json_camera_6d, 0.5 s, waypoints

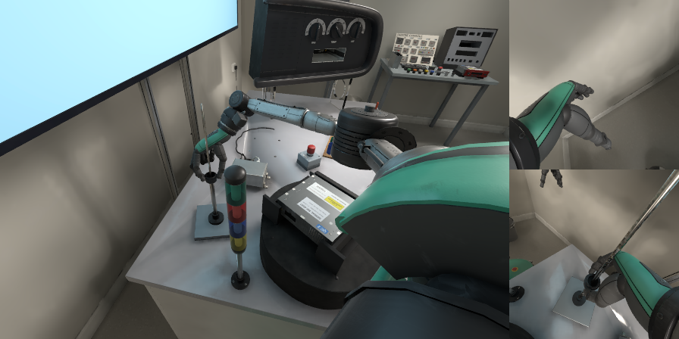R -127 17 661, 3 93 36, -99 7 -12, 30, tips 15 25 124, 24 69 125, 6 70 125, -9 40 62, -21 40 56. L -509 318 325, -2 78 63, 97 16 -17, 96, tips 15 12 123, 21 -106 124, 4 -106 125, -13 -107 122, -28 -104 102. Base. Head -42 38. Camera 1411, 3 -77 -64
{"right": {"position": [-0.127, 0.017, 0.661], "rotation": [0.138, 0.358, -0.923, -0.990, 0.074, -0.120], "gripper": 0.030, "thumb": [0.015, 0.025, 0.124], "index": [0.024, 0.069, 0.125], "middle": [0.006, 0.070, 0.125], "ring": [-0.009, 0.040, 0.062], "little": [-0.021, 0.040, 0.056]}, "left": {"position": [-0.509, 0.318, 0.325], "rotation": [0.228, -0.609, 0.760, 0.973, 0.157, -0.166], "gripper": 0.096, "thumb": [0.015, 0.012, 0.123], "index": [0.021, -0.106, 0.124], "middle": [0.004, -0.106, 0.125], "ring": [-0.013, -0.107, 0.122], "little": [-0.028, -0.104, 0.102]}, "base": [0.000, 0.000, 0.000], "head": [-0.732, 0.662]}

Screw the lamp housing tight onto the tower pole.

{"right": {"position": [-0.124, 0.019, 0.660], "rotation": [-0.615, 0.205, -0.761, -0.756, -0.428, 0.496], "gripper": 0.015, "thumb": [0.016, 0.037, 0.121], "index": [0.023, 0.063, 0.124], "middle": [0.006, 0.065, 0.123], "ring": [-0.010, 0.041, 0.057], "little": [-0.021, 0.041, 0.052]}, "left": {"position": [-0.508, 0.317, 0.324], "rotation": [0.228, -0.615, 0.755, 0.973, 0.167, -0.159], "gripper": 0.096, "thumb": [0.015, 0.012, 0.123], "index": [0.021, -0.106, 0.124], "middle": [0.004, -0.106, 0.125], "ring": [-0.013, -0.107, 0.122], "little": [-0.028, -0.104, 0.102]}, "base": [0.000, 0.000, 0.000], "head": [-0.732, 0.658]}
